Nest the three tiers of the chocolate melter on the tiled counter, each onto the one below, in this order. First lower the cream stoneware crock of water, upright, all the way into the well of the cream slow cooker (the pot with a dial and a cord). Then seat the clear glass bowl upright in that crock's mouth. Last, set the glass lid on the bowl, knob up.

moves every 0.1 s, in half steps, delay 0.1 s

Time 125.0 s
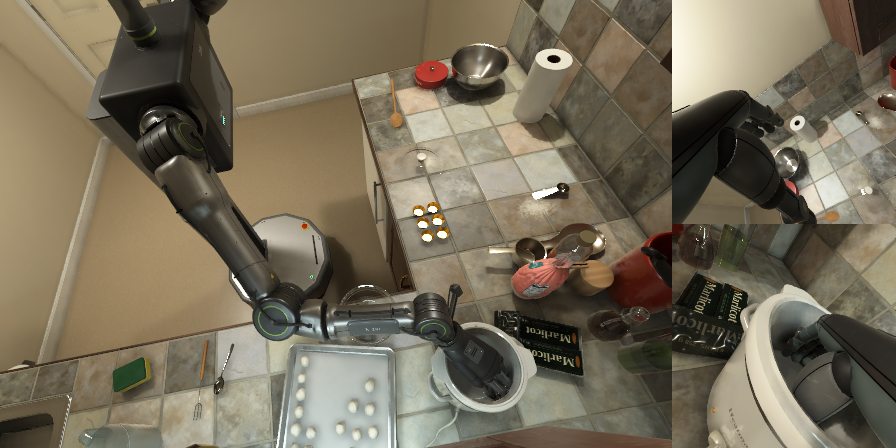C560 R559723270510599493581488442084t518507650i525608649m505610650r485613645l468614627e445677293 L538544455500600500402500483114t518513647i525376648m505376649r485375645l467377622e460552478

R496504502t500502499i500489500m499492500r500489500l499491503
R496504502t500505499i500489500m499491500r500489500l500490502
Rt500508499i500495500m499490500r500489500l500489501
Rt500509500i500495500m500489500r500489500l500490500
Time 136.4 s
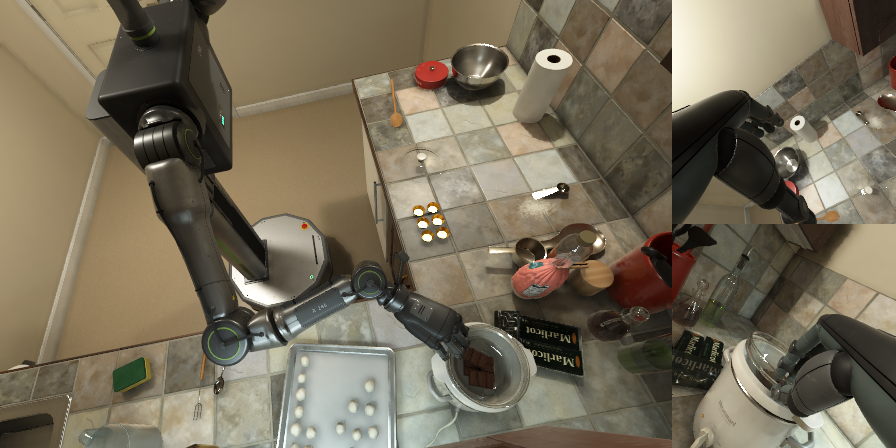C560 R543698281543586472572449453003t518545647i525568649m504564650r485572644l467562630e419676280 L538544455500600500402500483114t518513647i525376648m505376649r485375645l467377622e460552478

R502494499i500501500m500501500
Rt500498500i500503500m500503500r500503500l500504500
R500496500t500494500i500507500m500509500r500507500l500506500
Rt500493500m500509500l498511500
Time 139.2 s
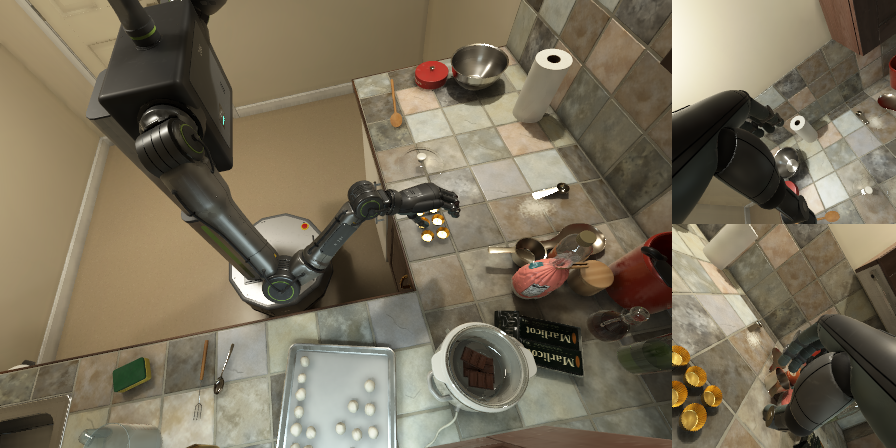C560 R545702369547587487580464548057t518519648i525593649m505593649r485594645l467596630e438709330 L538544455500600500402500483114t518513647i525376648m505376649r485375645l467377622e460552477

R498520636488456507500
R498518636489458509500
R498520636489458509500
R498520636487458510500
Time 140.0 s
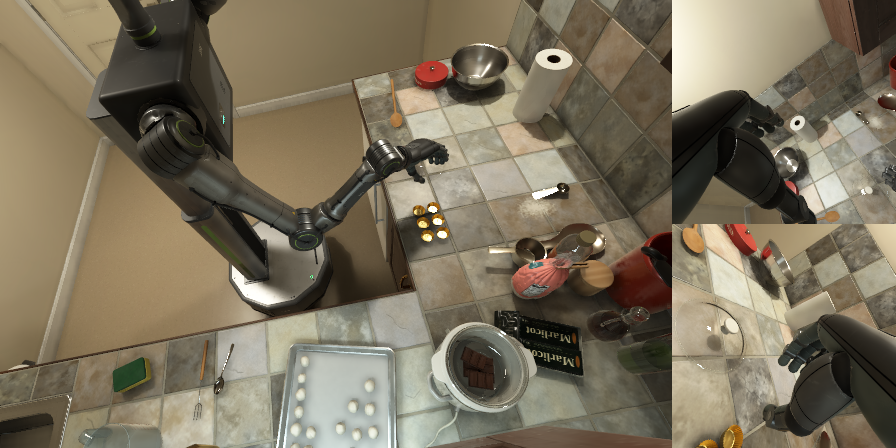C560 R545710416543590495548482586057t518519648i525593649m505593649r485594645l467596630e448711371 L538544455500600500402500483114t518513647i525376648m505376649r485375645l467377622e460552477

R496542628488462507500
R497544615490466507500
R496540597492470506500
R498530571493478503500
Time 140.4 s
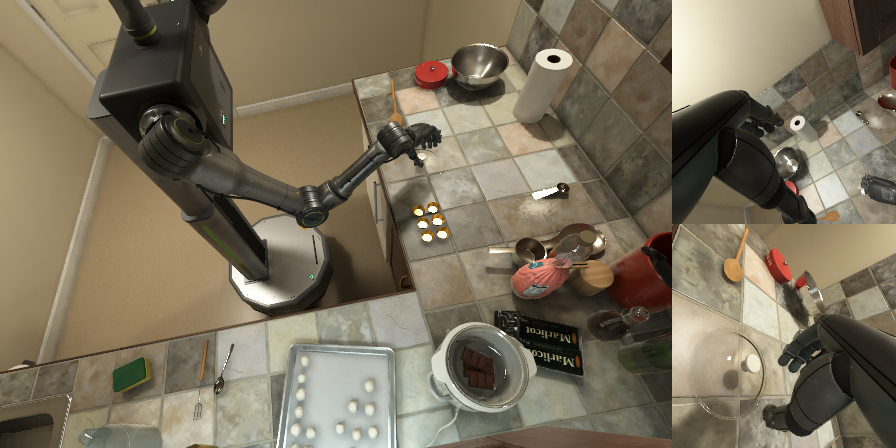C560 R546717435540592498530489595057t518519648i525593649m505593649r485594645l467596630e451708384 L538544455500600500402500483114t518513647i525376648m505376649r485375645l467377622e460552477

R498520546496484502500
R497510523
hold
hold
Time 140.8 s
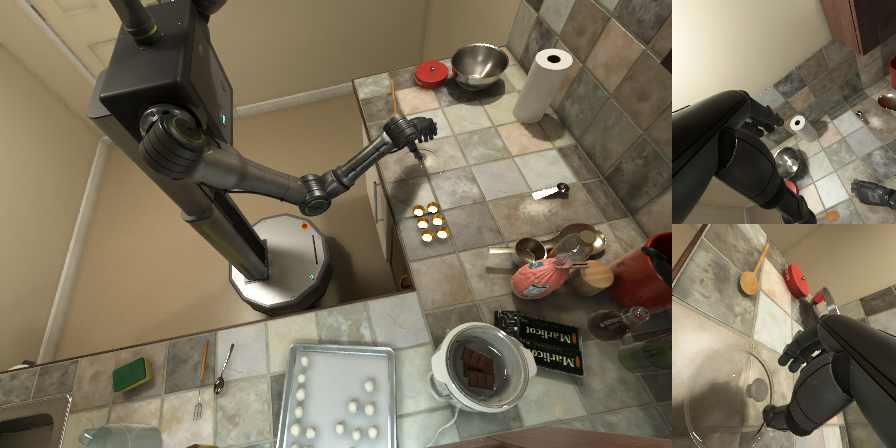C560 R546722445538592499520493598057t518519648i525593649m505593649r485594645l467596630e453706390 L538544455500600500402500483114t518513647i525376648m505376649r485375645l467377622e460552477

R498498501
hold
R498500501
R500510500
R501524497
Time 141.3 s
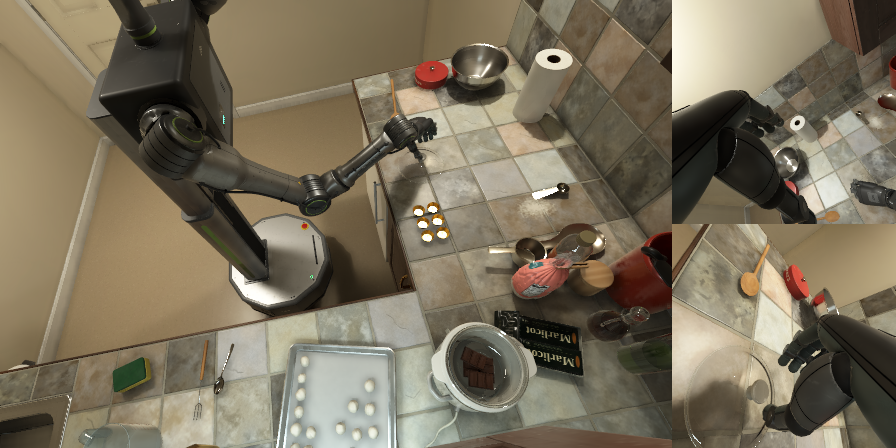C560 R546722446538592499520493598057t518519648i525593649m505593649r485594645l467596630e452706390 L538544455500600500402500483114t518513647i525376648m505376649r485375645l467377622e460552477

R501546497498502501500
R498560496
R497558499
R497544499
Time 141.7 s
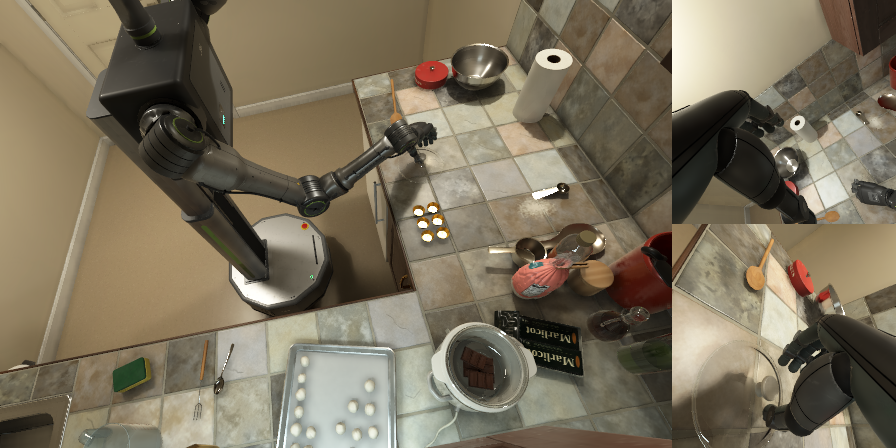C560 R546729445538593498520493598057t518519648i525593649m505593649r485594645l467596630e451707390 L538544455500600500402500483114t518513647i525376648m505376649r485375645l467377622e460552477

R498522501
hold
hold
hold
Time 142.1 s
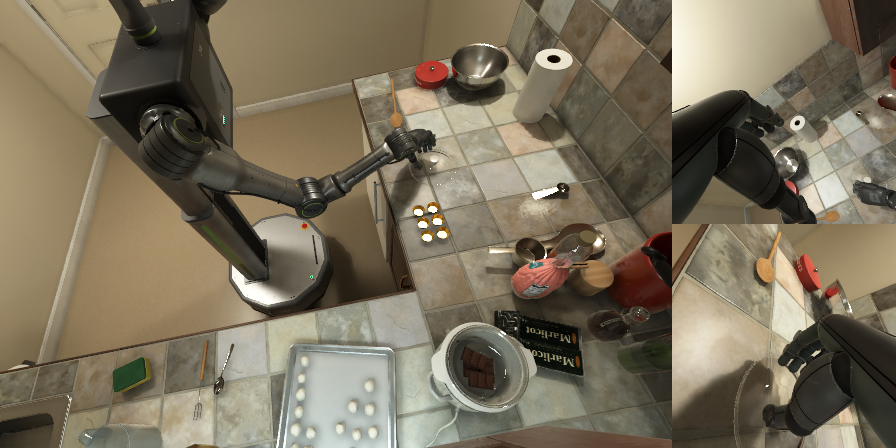C560 R546735445538593498520494598057t518519648i525593649m505593649r485594645l467596630e449708390 L538544455500600500402500483114t518513647i525376648m505376649r485375645l467377622e460552477

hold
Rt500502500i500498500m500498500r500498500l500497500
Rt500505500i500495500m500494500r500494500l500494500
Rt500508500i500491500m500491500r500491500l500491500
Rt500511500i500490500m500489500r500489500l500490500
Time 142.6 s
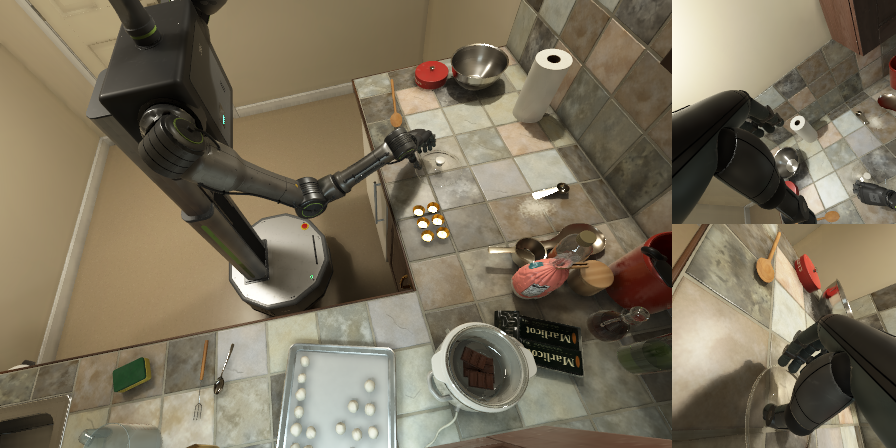C560 R546735445538593498520493598050t518521648i525590649m505589649r485590645l468591630e449708390 L538544455500600500402500483114t518513647i525376648m505376649r485375645l467377622e460552477

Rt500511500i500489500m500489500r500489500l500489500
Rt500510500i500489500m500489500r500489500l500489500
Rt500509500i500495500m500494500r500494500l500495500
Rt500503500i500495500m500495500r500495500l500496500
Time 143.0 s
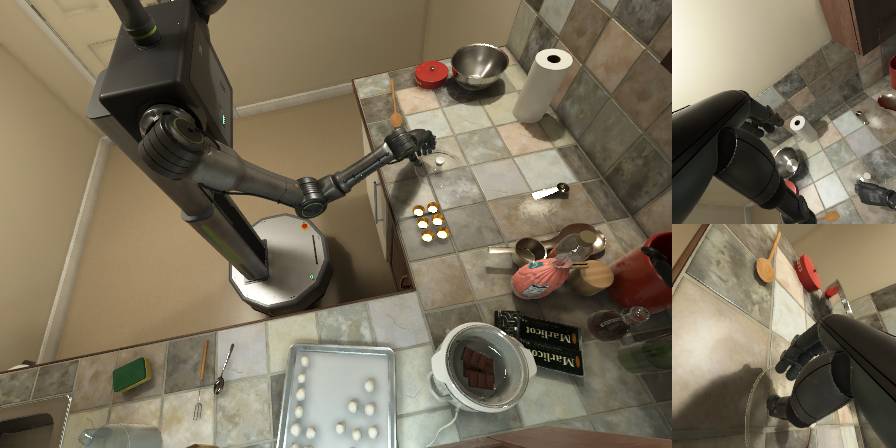C560 R546735445538593498520493598024t518534648i525576649m505576650r485577645l467578630e449708390 L538544455500600500402500483114t518513647i525376648m505376649r485375645l467377622e460552477

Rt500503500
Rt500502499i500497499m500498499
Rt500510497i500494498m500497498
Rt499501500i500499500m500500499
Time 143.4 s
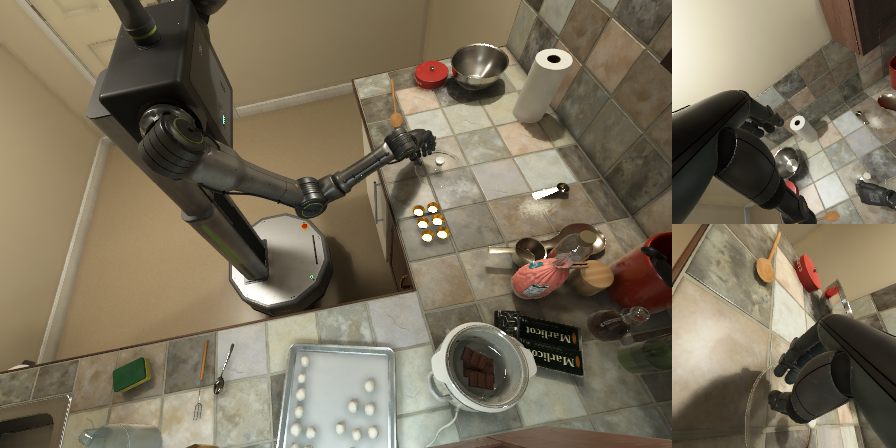C560 R546735445538593498520493598016t518538648i525572649m505572649r485573645l468576630e449708390 L538544455500600500402500483114t518513647i525376648m505376649r485375645l467377622e460552477

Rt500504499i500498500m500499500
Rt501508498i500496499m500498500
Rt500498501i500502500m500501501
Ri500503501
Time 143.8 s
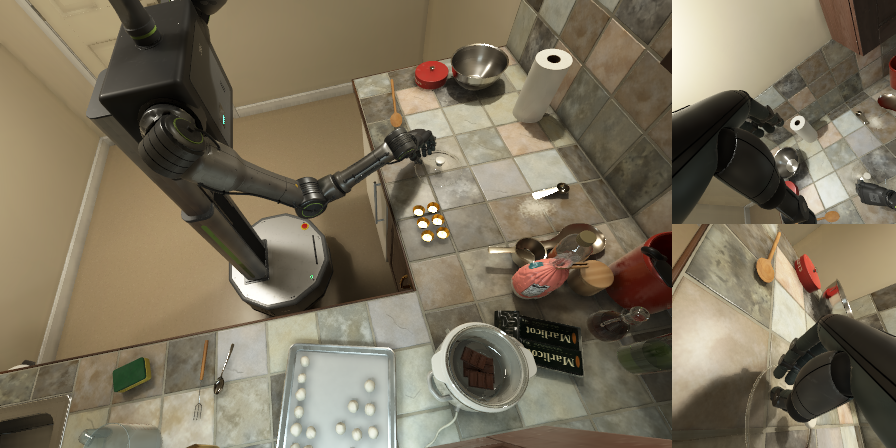C560 R546735445538593498520493598009t518544646i525569648m505571648r485573645l468576630e449708390 L538544455500600500402500483114t518513647i525376648m505376649r485375645l467377622e460552477

Rt499491502i500506501m500504500r500502500l500502500
R498490501t500491501i500507501m500506500r500505500l500505500
R502482499t500490500i500509500m500509500r500508500l500508500
R509464496t500489500i500511500m500511500r500510500l500510500
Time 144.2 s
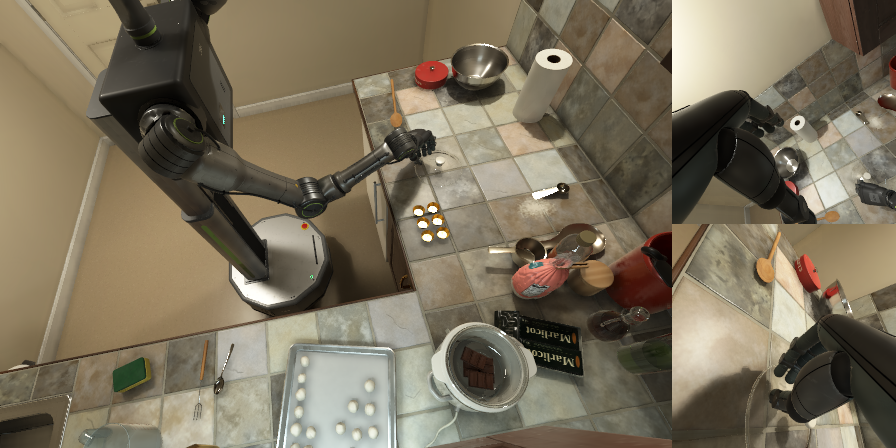C560 R546735445538593498520494598019t518538648i525574649m505574649r485575645l468578630e449708390 L538544455500600500402500483114t518513647i525376648m505376649r485375645l467377622e460552477

R518452492t500489500i500511500m500511500r500511500l500511500
R535450485t500489500i500511500m500511500r500512500l500511500
R550460479t500491500i500508500m500508500l500509500
R559476475
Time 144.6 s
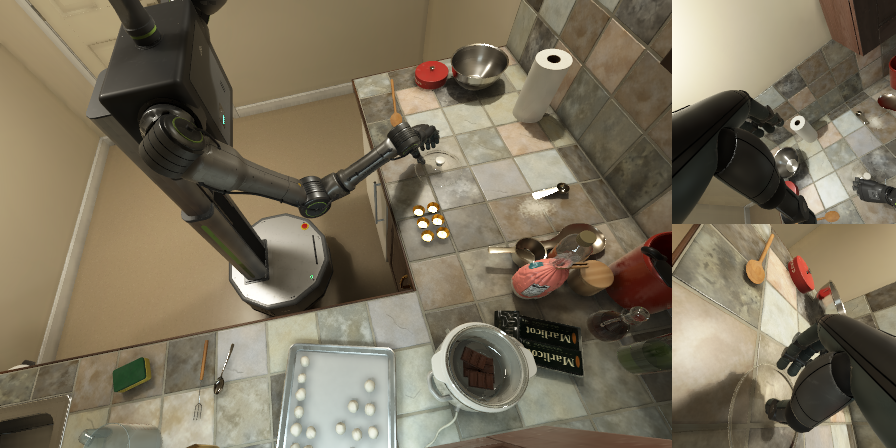C560 R550727443538593498520494598049t518523648i525589649m505589649r485590645l468592630e456704387 L538544455500600500402500483114t518513647i525376648m505376649r485375645l467377622e460552477

R559486475
R546492480
R530494485
hold
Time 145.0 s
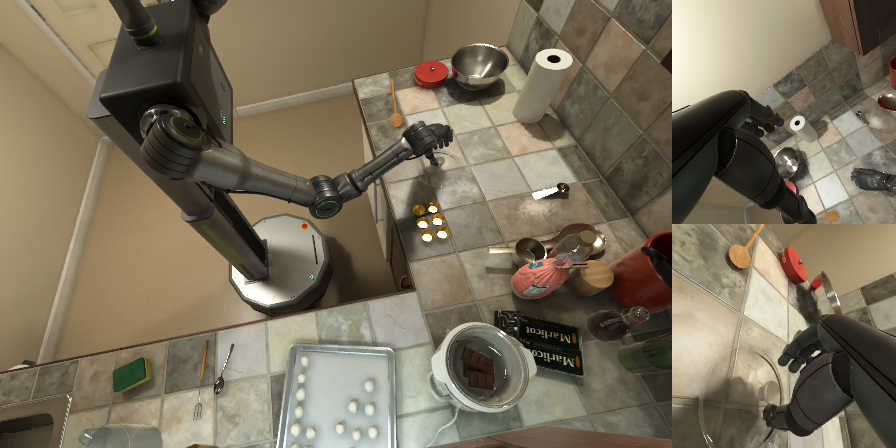C560 R560725439537593498520494598056t518519648i525592649m505592649r485593645l468596630e464699383 L538544455500600500402500483114t518513647i525376648m505376649r485375645l467377622e460552477

R504496498
hold
hold
hold
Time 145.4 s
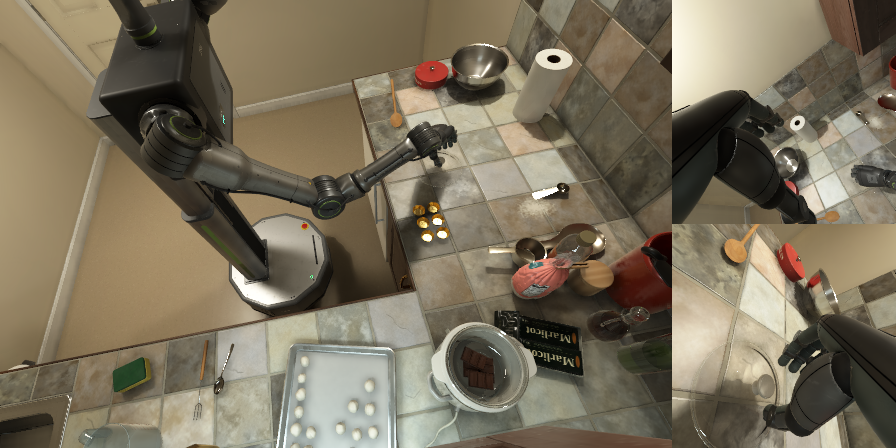C560 R562725438538593498520493598056t518519648i525592649m505592649r485593645l468596630e465698383 L538544455500600500402500483114t518513647i525376648m505376649r485375645l467377622e460552477

hold
hold
hold
R496500500
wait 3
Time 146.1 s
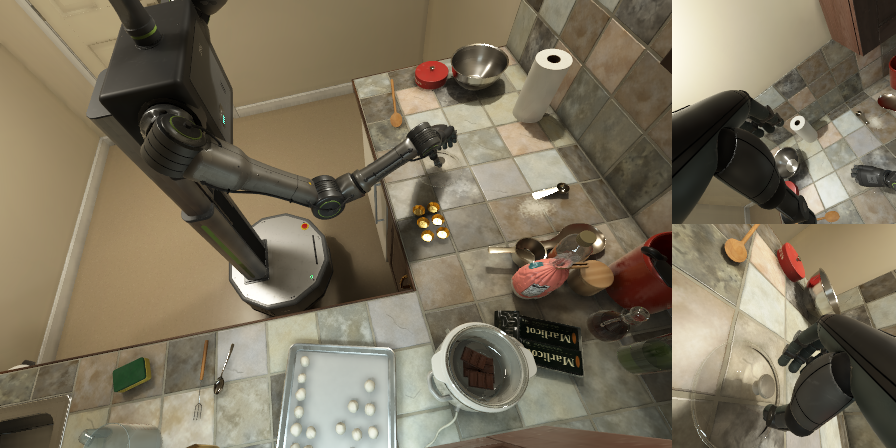C560 R562725438538593498520494598056t518519648i525592649m505592649r485593645l468596630e464698383 L538544455500600500402500483114t518513647i525376648m505376649r485375645l467377622e460552477

R497506503
R498516505502498499500
R499532507
R498544505
R497542503
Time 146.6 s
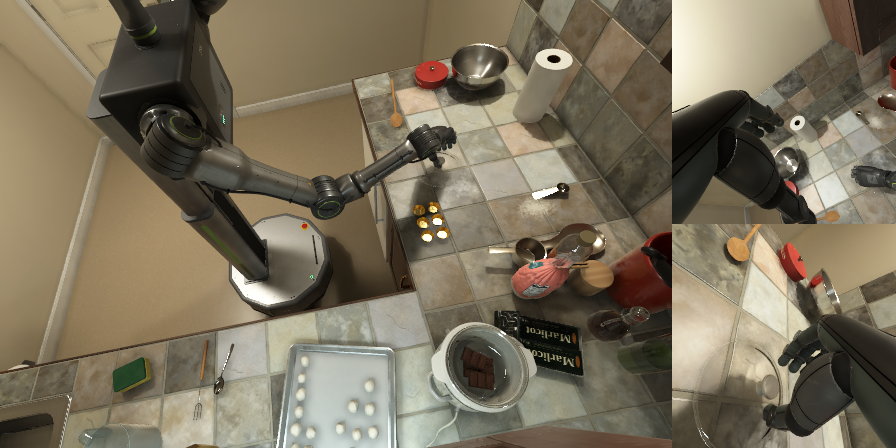C560 R562728439538593499520493598056t518519648i525592649m505592649r485593645l468596630e464699383 L538544455500600500402500483114t518513647i525376648m505376649r485375645l467377622e460552477

R496534502
hold
hold
hold
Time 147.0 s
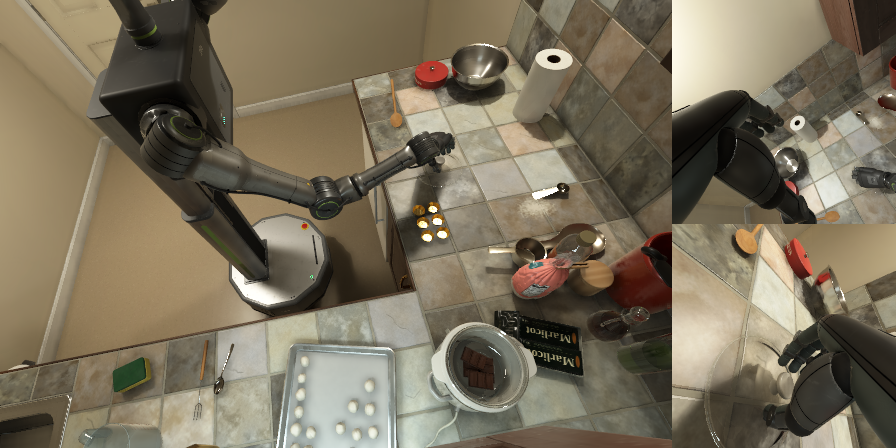C560 R562735439538593499520493598056t518519648i525592649m505592649r485593645l468596630e463700383 L538544455500600500402500483114t518513647i525376648m505376649r485375645l467377622e460552477

hold
Rt500505500i500497500m500497500r500496500l500496500
Rt500508500i500493500m500493500r500492500l500493500
Rt500511500i500490500m500490500r500489500l500490500
Rt501512500i500489500m500489500r500489500l500490500
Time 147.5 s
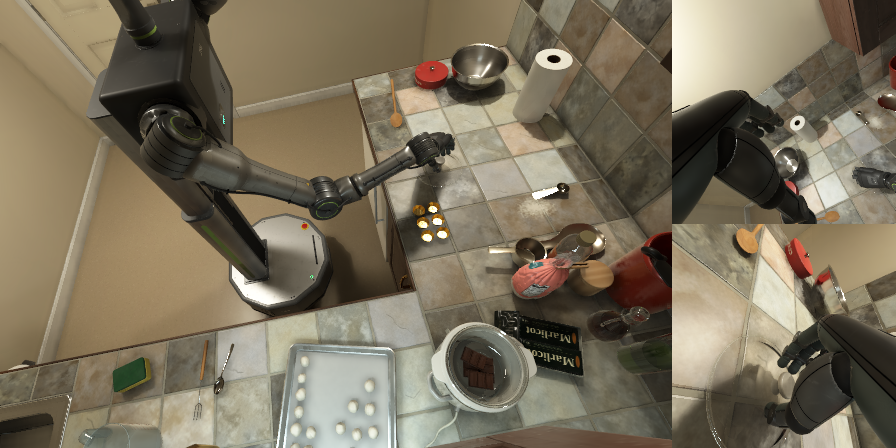C560 R562734439538592499520493598047t517523648i525588649m505588649r485587645l468591630e462700383 L538544455500600500402500483114t518513647i525376648m505376649r485375645l467377622e460552477

Rt501511500i500489500m500489500r500489500l500489500
Rt501511500i500493500m500490500r500494500l500490500
Rt501504500i500495500m500501500r500494499l500495500
Ri500496500l500496500
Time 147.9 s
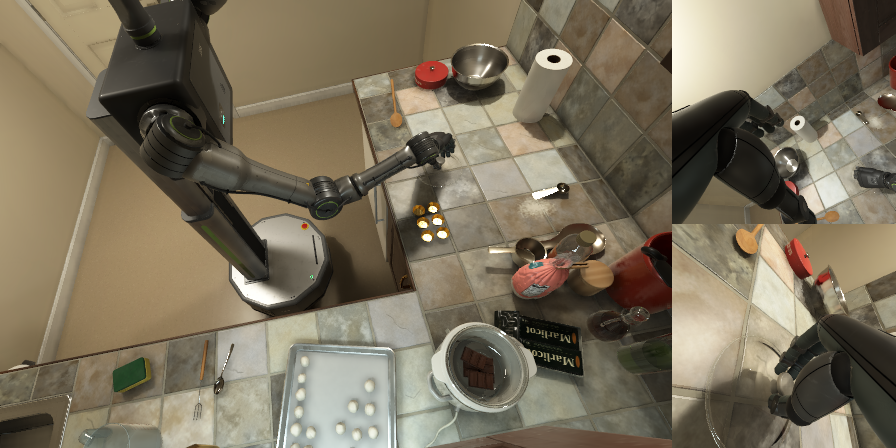C560 R562734439538592499520493598026t517533648i525576649m505578650r485576645l468578630e463700383 L538544455500600500402500483114t518513647i525376648m505376649r485375645l467377622e460552477

Rt502510497i500495499m500496498r500496500l500496500
Rt503520494i500491497m500492498
Rt504528490i499487495m500490497
hold
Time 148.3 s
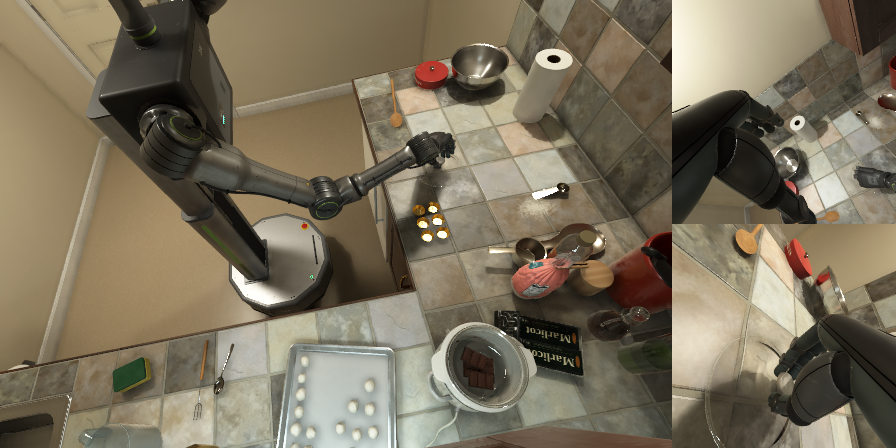C560 R562734439538592500520492598022t517536647i525572648m504578649r485572645l468573630e463700383 L538544455500600500402500483114t518513647i525376648m505376649r485375645l467377622e460552477

Rt503526491m501489497r500499500l499499500
hold
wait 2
R498492501
R497480499
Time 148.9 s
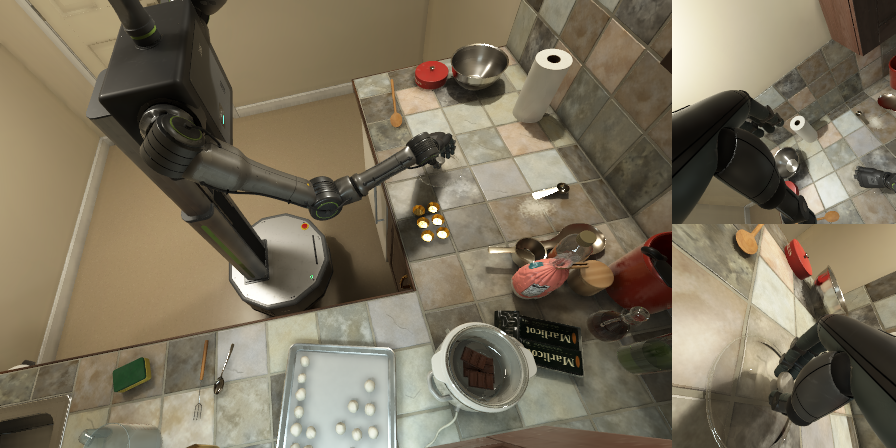C560 R562734439538593500519492598020t518537647i524572648m505578650r485571645l467573630e463700383 L538544455500600500402500483114t518513647i525376648m505376649r485375645l467377622e460552477

R497454493500502500500t502522493i500491497
R497430477500506500500t500517495i500492498m500490496
R493418449500514500500t500520494i500491498m500489496
R490420417500520500500t500523492i500490497m501488495
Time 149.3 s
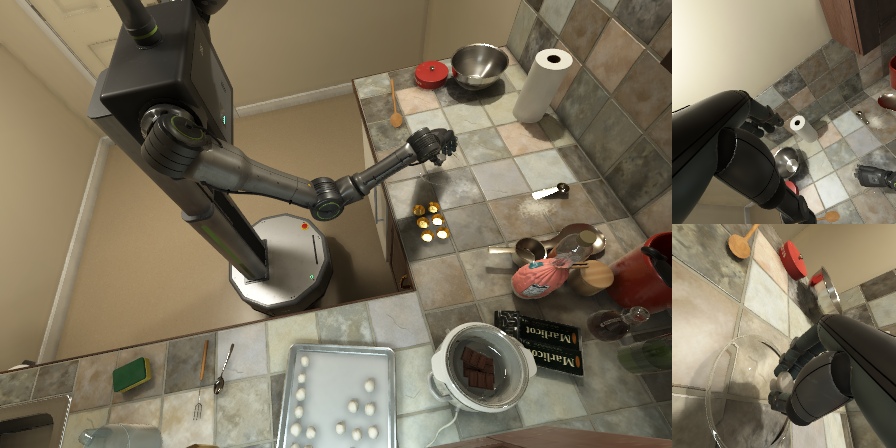C560 R562725435538593498523492597021t518537647i525572649m504578650r485571645l467573630e464699380 L538544455500600500402500483114t518513647i525376648m505376649r485375645l467377622e460552477

R488432392500526500500t500525491i499489496m501488495
R489442378500530500500
R489448374498532501500i499489496
R488450372498532501500
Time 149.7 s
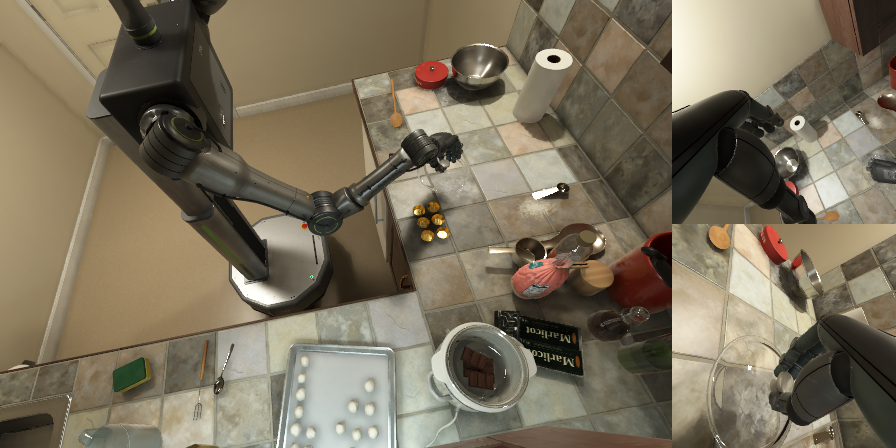C560 R560715415537593493538492592020t518537647i525572648m504578650r485571645l467573630e462702367 L538544455500600500402500483114t518513647i525376648m505376649r485375645l467377622e460552477

R489448374498532501500
R488448372500532500500
R489448374500532500500
R488448372497532499500
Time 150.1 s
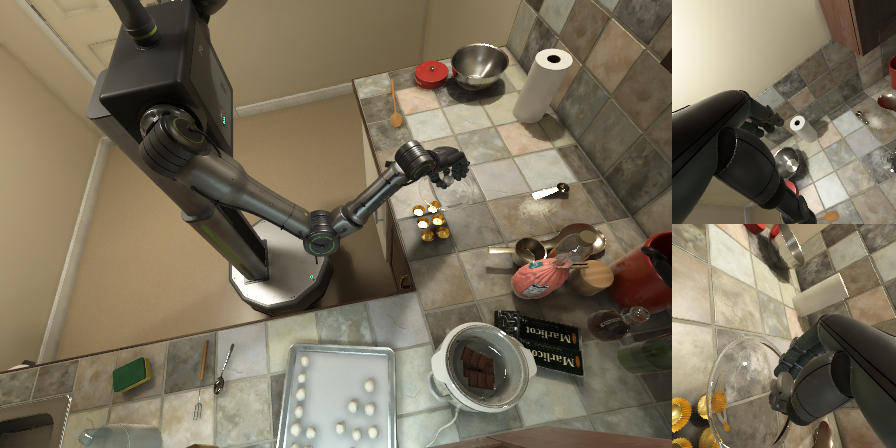C560 R558706393535593486555492583020t518537647i525572648m504579650r485571645l467573630e461700349 L538544455500600500402500483114t518513647i525376648m505376649r485375645l467377622e460552477

R489448374497532499500
R489448374498532501500
R489450374500532500500 L493500505
R489448374500532500500
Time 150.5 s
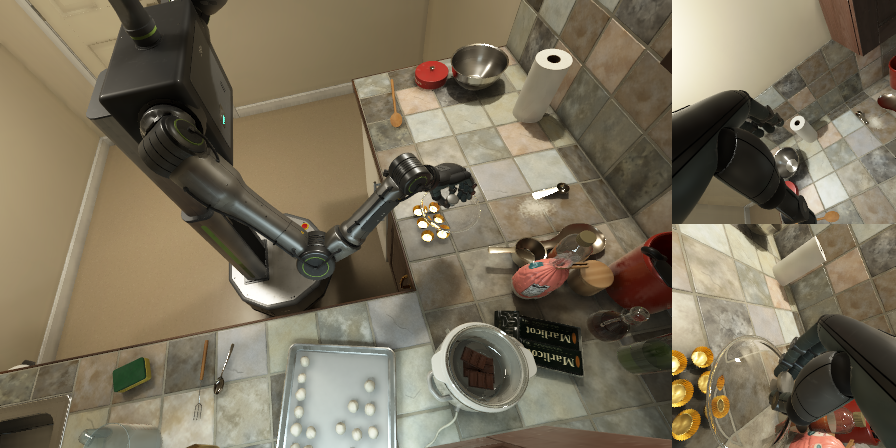C560 R556698370531593479570492571020t518537647i525572648m504579650r485571645l467573630e460695330 L538544455500600500402500483114t518513647i525376648m505376649r485375645l467377622e460552477

R487448375498532501500
R487448375498532501500t500524492m501487495
R487448375498532501500
R489448374499532498500
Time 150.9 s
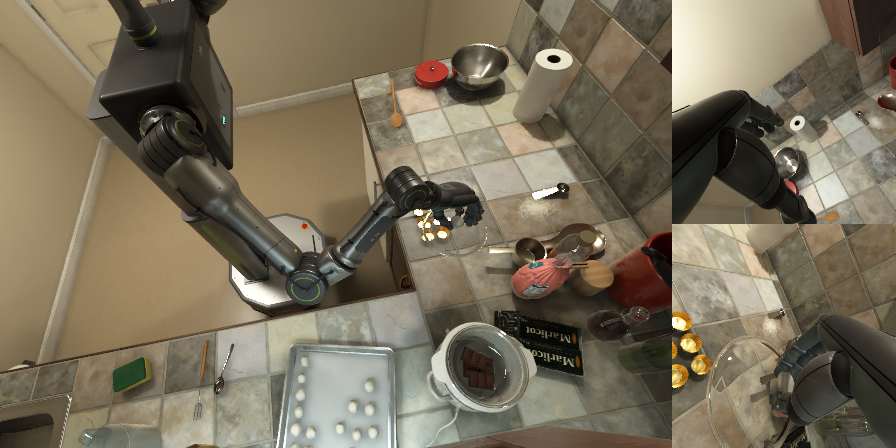C560 R554690348526593473582493556020t517537647i525572648m505579650r485571645l467573630e457685312 L538544455500600500402500483114t518513647i525376648m505376649r485375645l467377622e460552477

R489448374499530498500
R491452373498530501500
R495458372498532501500
R500466369498532501500
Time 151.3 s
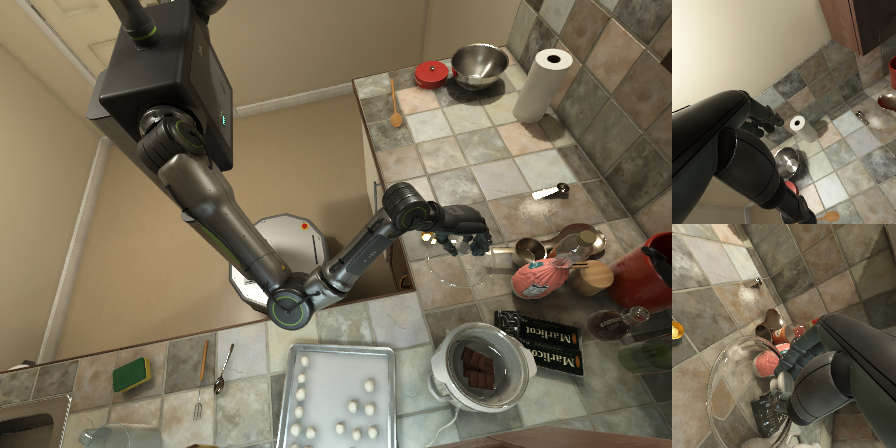C560 R553682325521593469591493540020t517537647i525572648m505579650r485571645l467573630e452672295 L538544455500600500402500483114t518513647i525376648m505376649r485375645l467377622e460552477

R504478368497534499500
R509488365497534499500i500490497m500486494
R514494366499534498500
R516498367499534498500
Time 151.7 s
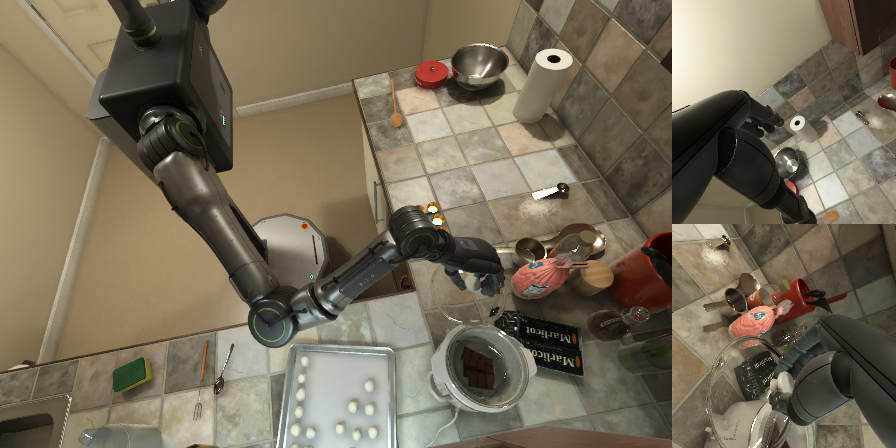C560 R554680305515593466597493524020t517537647i525572648m504578650r485571645l467573630e448665288 L538544455500600500402500483114t518513647i525376648m505376649r485375645l467377622e460552478

R516500367499532498500
R516502371497532499500
R515502383497528499500
R511502404497526499500
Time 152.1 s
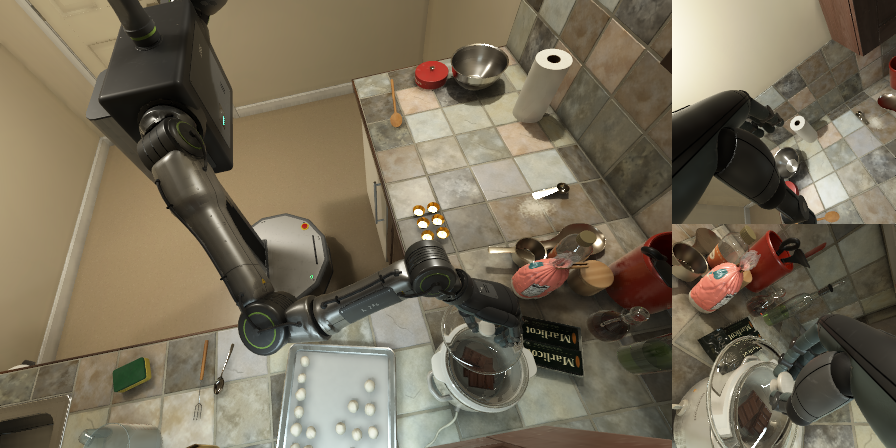C560 R557682278507593464600493502020t517537647i526571648m504578650r485571645l467573630e447657283 L538544455500600500402500483114t518513647i525376648m505376649r485375645l467377622e460552478

R507498431497518499500
R502496455497512499500
R499496478
hold
